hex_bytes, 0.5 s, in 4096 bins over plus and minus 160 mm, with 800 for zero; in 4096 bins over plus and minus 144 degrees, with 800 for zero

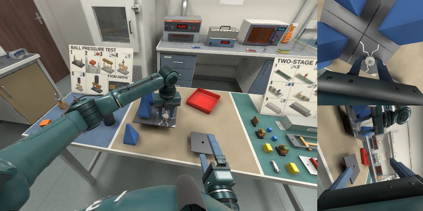R 166 406 225, 1 4 100, 0 -100 4, 110. L 34 440 417, -1 100 0, 99 1 16, 41. Base. Camera 515, 0 67 74, 100 0 0

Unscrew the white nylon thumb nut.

8008008008008008000007FD7FF8207F87FF7FFB11800800800
